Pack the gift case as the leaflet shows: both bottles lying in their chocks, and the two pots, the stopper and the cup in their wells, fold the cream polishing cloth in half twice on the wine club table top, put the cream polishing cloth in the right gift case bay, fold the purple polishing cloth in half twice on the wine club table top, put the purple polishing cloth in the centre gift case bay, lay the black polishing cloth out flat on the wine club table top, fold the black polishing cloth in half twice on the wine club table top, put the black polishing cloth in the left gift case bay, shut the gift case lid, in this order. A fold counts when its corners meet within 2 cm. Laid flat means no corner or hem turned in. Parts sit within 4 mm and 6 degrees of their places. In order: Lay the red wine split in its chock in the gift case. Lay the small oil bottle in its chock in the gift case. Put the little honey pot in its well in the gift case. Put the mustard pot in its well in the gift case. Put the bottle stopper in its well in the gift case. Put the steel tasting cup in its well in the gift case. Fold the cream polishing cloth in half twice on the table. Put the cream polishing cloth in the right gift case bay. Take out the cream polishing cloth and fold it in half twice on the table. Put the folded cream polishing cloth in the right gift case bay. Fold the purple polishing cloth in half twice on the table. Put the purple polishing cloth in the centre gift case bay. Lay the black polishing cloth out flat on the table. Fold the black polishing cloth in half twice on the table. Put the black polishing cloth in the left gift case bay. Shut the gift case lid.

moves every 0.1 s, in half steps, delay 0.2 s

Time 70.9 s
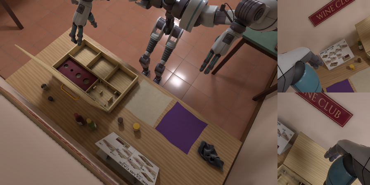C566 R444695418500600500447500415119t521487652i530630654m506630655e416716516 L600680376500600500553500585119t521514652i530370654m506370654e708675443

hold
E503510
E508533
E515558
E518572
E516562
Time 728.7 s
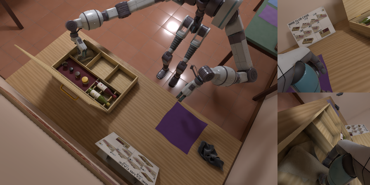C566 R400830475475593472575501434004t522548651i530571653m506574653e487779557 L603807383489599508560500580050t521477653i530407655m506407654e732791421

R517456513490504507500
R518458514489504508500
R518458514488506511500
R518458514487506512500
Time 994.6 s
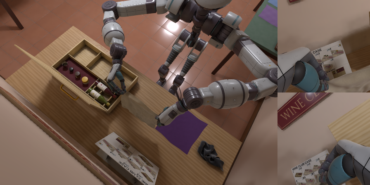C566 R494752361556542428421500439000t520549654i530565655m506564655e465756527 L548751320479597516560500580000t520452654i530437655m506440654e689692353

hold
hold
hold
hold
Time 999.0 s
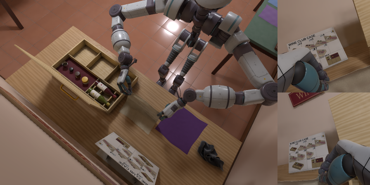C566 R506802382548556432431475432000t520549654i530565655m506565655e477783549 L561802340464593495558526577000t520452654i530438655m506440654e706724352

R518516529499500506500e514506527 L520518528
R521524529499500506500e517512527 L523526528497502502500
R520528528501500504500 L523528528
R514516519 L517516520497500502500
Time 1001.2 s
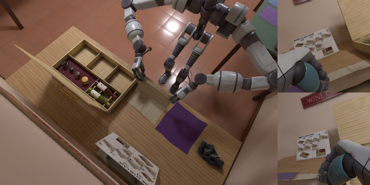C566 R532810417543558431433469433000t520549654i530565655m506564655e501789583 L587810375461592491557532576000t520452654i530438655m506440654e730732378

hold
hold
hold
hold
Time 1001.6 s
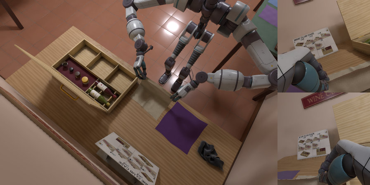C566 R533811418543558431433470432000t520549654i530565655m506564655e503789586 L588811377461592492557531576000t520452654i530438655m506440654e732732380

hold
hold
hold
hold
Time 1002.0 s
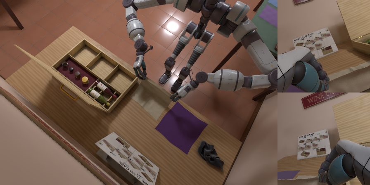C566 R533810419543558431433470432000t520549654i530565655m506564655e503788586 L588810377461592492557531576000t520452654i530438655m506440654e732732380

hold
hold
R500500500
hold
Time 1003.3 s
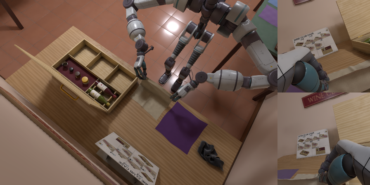C566 R534813420541560431433468433000t520549654i530565655m506564655e504790587 L589813378460591490557533575000t520452654i530438655m506440654e732733381

R514522517504504512500 L514524517495500504500
R514524517503506510500 L513522515495500504500
R513524515503506510500 L514522517495500504500
R514526517504504512500 L514524519495500504500e505516504
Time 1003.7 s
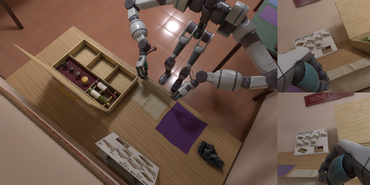C566 R537818423534564431434464434000t521549654i530565655m506564655e507794589 L592817382458590488556536574000t520452654i530438655m506440654e734738382

R514524517504504512500 L514526519495500504500
R514524517501504512500 L511526519494500505500
R513526518498504511500e523520515 L513528518494500505500
R513528518498504511500 L514530517494500505500
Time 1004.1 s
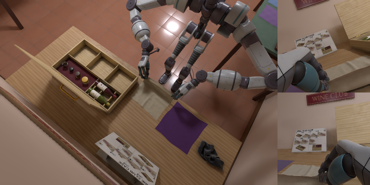C566 R540823426526568432434460436000t521549654i530565655m506564655e511798591 L594822385456588484555541573000t520453654i530438655m506440654e736742383

R514528517498504511500 L516532518492500506500
R514528517497504510500 L517532517493500507500
R516528518497504510500 L516532516493500507500e505524506
R517530520497504510500 L514532517492500506500
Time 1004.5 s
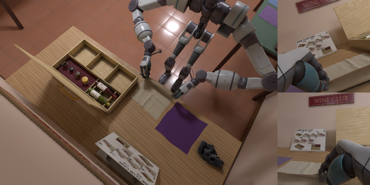C566 R542829430519569430436454438000t521549654i530565655m506564655e516803595 L597828389452586480553547571000t520453654i530438655m506440654e737748384

R513528518497502510500 L512528516494500505500
R509522513499502508500 L511522515495500504500
R503512508499502506500 L506514508
R502506503 L502508503498500501500
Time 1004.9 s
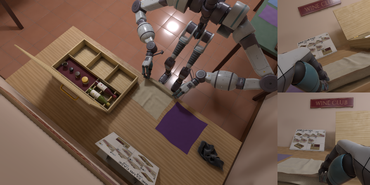C566 R545834433513568428438449440000t521549654i530565655m506564655e524808599 L599834392449582476551552568000t520453654i530438655m506440654e738753385

hold
hold
hold
hold
hold
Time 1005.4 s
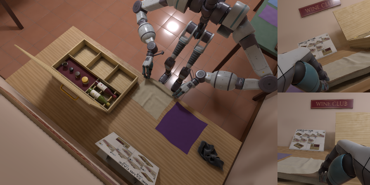C566 R546836434512568428438448441000t521549654i530565655m506564655e526810600 L600835393448582475551553568000t520453654i530438655m506440654e738755386

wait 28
B493500500
B481500500
B471500500
R504494509498500501500 B472501500
L506494505 B483501500
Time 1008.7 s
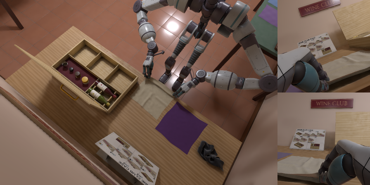C566 R547836437512569428438449441000t521549654i530565655m506564655e528810603 L602836396449582475551552568000t520453654i530438655m506440654e739755388

hold
hold
hold
hold
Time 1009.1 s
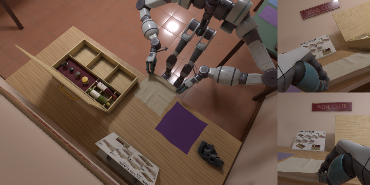C566 R553835443511568427438447441000t521549654i530565655m506564655e533810609 L607834402448582475551553568000t520453654i530438655m506440654e745755395

hold
hold
hold
hold
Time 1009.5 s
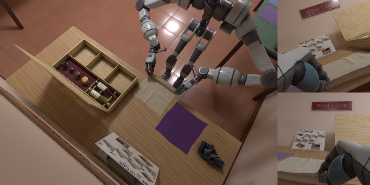C566 R552835443512568428438448441000t521549654i530565655m506564655e533810609 L606835402448582475551553568000t520453654i530438655m506440654e744755394

hold
hold
R501498502
L500500500
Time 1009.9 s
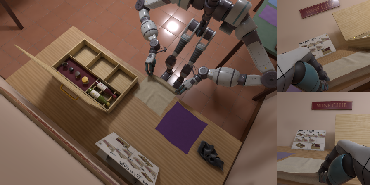C566 R552836442512568428438448441000t521549654i530565655m506564655e533810609 L606835401448582475551553568000t520453654i530438655m506440654e744755394

R498500497 L498500497
R495502494501500502500 L495500494
R492502489502502503500 L495500489498500501500
R488500484501504504500 L489502485
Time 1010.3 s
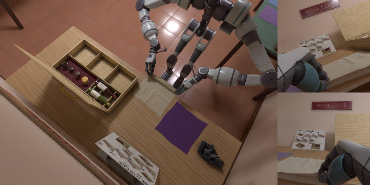C566 R552836442512568428438448441000t521549654i530565655m506564655e533810609 L606835401448582475551553568000t520453654i530438655m506440654e744755394

R487498482501504504500 L487502482498500501500
R486500481504504505500 L486500481498500501500
R485500479504504505500 L489500481498500501500
R486500481502504506500 L489502481498500501500
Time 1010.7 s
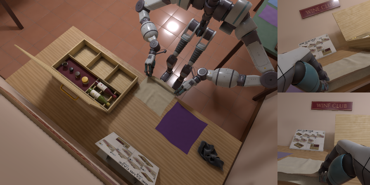C566 R549836439508569428439447442000t521549654i530565655m506564655e533812605 L604835398448581474551554567000t520453654i530438655m506440654e743755394

R487500482502504506500 L489502481498500501500e488498494
R487498482502504506500 L489500481497500502500e488498494
R486498481502504506500 L489500481e488498494
R486500481502504506500e492502476 L486500481e489500495
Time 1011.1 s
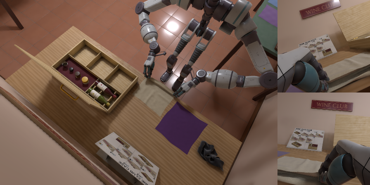C566 R546836434503571429439445443000t521549654i530565655m506564655e532814601 L601835394447580473550555567000t520453654i530438655m506440654e741755393

R486500481504504505500e492500476 L487500482498500501500e489500495
R486498481504504505500e495502476 L489500481
R486500481502504506500e498506477 L490502480497500502500
R486502481502504506500e499508478 L489500481
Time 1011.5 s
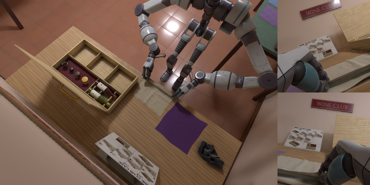C566 R544836430499572430440444443000t521549654i530565655m506564655e531815596 L598835391446579472550557566000t520453654i530438655m506440654e738755392

R486500481502504506500 L487502482
R486498481504504505500 L486500481497498500500
R487500482504504505500 L489500481
R491500487 L492500486498500501500
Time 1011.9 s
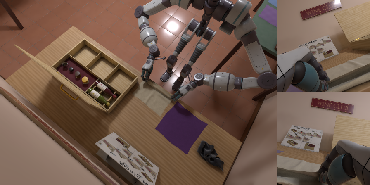C566 R541836426494573431440442444000t521549654i530565655m506564655e531816591 L596836387445579471549558565000t520453654i530438655m506440654e737755391

R494502492 L496500491
L499500496498500501500
R498500501
hold
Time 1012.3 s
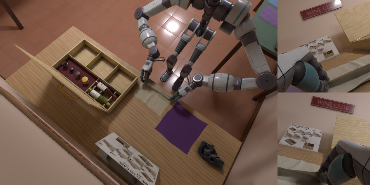C566 R539836423492573432440442444000t521549654i530565655m506564655e531817587 L594836384445578470548559565000t520453654i530438655m506440654e735756391

hold
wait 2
R498484497502498499500 L498484494502500499500
R491466491501496494500 L493468487504500495500
R488448487503494490500e454460484 L489450481507500493500e501456492
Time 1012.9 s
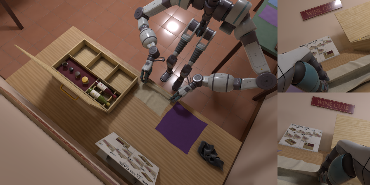C566 R539836424492573432440442444000t521549654i530565655m506564655e531817587 L594836384445578470548559565000t520453654i530438655m506440654e735756391

R484444484503492488500e444450481 L486444478511500492500e500448490
R482438481505490486500 L482436476511500492500e497444490
R480438482504490485500 L480438475510500490500e495448489
R478434476502490486500 L477436472509500491500e490446490
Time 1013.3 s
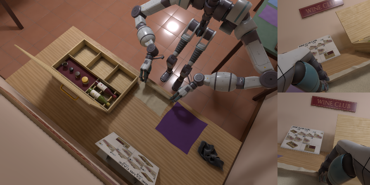C566 R537826420500575433439447440000t521549654i530565655m506564655e523811584 L591826380448582475551553568000t520453654i530438655m506440654e735749389

R475436471501492484500 L474436467510500493500e487446489
R470432462501492484500 L469434461508500494500e482444488
R465436459501494484500 L467438457507500493500
R461432452499494486500 L466434453507500493500
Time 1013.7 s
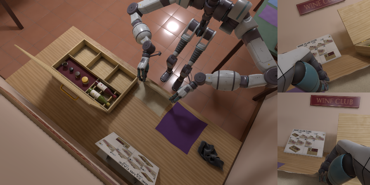C566 R533813415512575435438455436000t521549654i530565655m506564655e513800579 L586813374453586480553546571000t520453654i530438655m506440654e733739387

R462434451498494484500 L465432451508500494500
R462436451498494484500 L465432451508500494500e470438492
R464438454498496484500 L463434452508500494500e463434492
R464436457499496486500 L463434452508500494500e459436495
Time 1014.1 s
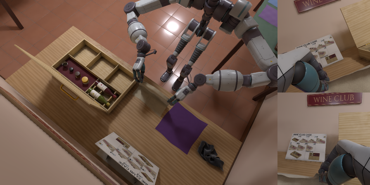C566 R526800405523573436436461433000t521549654i530565655m506564655e506792570 L579800365457589485555539574000t520453654i530438655m506440654e728728385

R464440457499494486500 L465438451508500494500e463440497
R463442455498494487500 L464440450506500495500
R464452454498496487500 L465448451505500494500
R461454452499498488500 L462454451505500494500
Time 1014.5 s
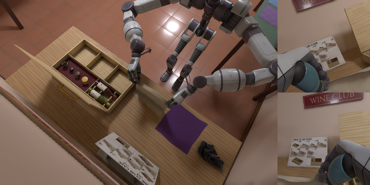C566 R519787396533570436435468431000t521549654i530565655m506564655e501783562 L572787355460591491557533576000t520453654i530438655m506440654e721715384

R461456449499498491500 L459456450505500496500e450456499
R461460449500498493500e489470451 L460460448503498498500e448458500
R459462450500500493500e492468451 L463460448503498498500
R458452449499500491500e497464451 L463452448503500498500
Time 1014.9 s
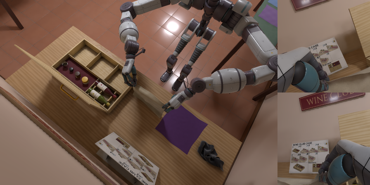C566 R511778386540567437434472430000t521549654i530565655m506564655e498777552 L564778345463593495558527577000t520453654i530438655m506440654e711706384

R462468451500498490500e500476448 L467466450504500495500
R461466449499498491500e501478447 L464466450504500495500
R461466452499500491500e503478449 L465466451
R464474457e504482455 L467476455503500498500
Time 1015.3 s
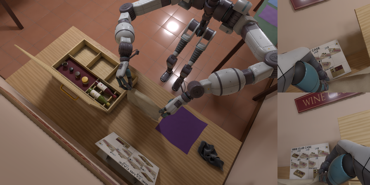C566 R504770376545564437434477429000t521549654i530565655m506564655e497770542 L557770335466594497559524578000t520453654i530438655m506440654e701698384

R470486465500500497500 L472486461
R479496471499500498500 L475496469
R480504475 L480502472
R482510476 L482506476
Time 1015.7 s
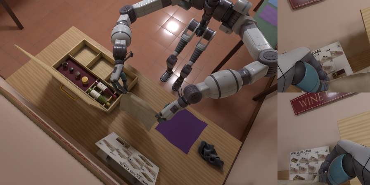C566 R497765367548562438434479428000t521549654i530565655m506564655e498767532 L550766326468595500559520578000t520453654i530438655m506440654e690695385

R482510478 L484508477
R487508485 L488510484
R490506490 L490508490
L496502495
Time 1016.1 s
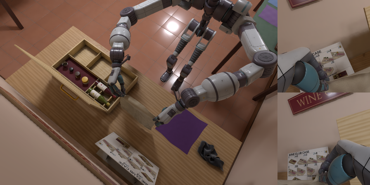C566 R493767362548561437433479428000t521549654i530565655m506564655e500767527 L547767321468595500559521578000t520453654i530438655m506440654e685698384

hold
hold
R500500500
hold
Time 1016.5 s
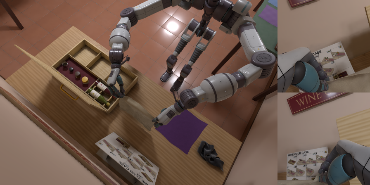C566 R492767362548561437433479429000t521549654i530565655m506564655e500767525 L546768320467595499559521578000t520453654i530438655m506440654e684699384

hold
hold
hold
R502506503 L502508503
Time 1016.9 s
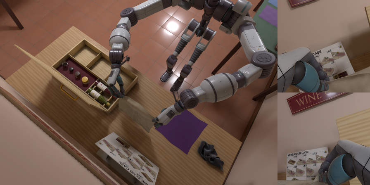C566 R492768361548561437433479429000t521549654i530565655m506564655e500767525 L546768320467595499559521578000t520453654i530438655m506440654e684699384

R504516505 L505516506
R506528508 L507526510e504500499
R509534509e499512516 L509530513
R511536512 L510534517
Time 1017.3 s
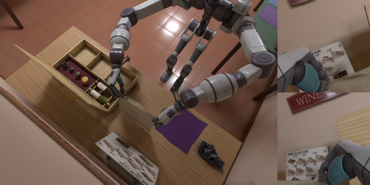C566 R493770362548561437433479429000t521549654i530565655m506564655e500768526 L546770321467595499559521578000t520453654i530438655m506440654e684700384

R511532515500500500500 L510530517
R515536521503500500500 L514536522
R518536524502500503500 L518536524501500502500
R520534528501500504500 L520534528500500503500
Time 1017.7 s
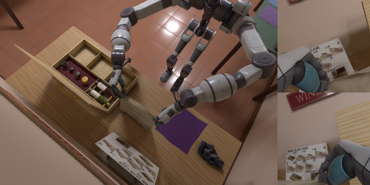C566 R495777365548562437433479429000t521549654i530565655m506564655e500770529 L549777325467595499559521578000t520453654i530438655m506440654e686700384

R522534531501500504500 L523536532
R525536531502502506500 L525536534497500502500
R523536532503502508500 L526536533e534522495
R526538533502500506500 L525538534498500501500e529524496
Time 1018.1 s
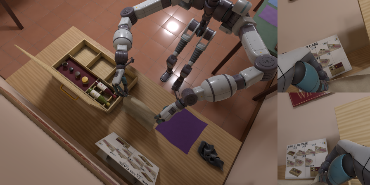C566 R499784371545564437433478429000t521549654i530565655m506564655e500775536 L553784330466594498558523578000t520453654i530438655m506440654e692704383

R526536533502500506500 L523538535498500501500e532526497
R526534533502502506500 L523536535497500502500e532532497
R529540533504502505500 L525540534
R525528529502500506500 L522530531497500502500
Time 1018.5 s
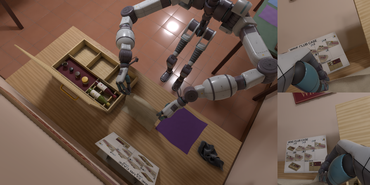C566 R504791378541567438434475429000t521549654i530565655m506564655e501779543 L558791337465593496558525578000t520453654i530438655m506440654e699709382

R525536531502500506500 L526538533
R525538531501502509500 L527538535498500501500
R527534530503502510500 L525530531498500504500
R527530530503504510500e507520527 L526532533496500505500e531532502
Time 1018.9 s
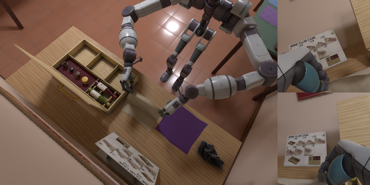C566 R509799384537569438434473430000t521549654i530565655m506564655e502784550 L563799344464593494557527577000t520453654i530438655m506440654e705717381

R526528533504504512500e507518527 L525532531495500504500e530532503
R526528533504504512500 L525532534495502504500e530534503
R525526531504504512500 L525532534495502504500e531536505
R528528532504504512500 L525530534495500504500e531534505
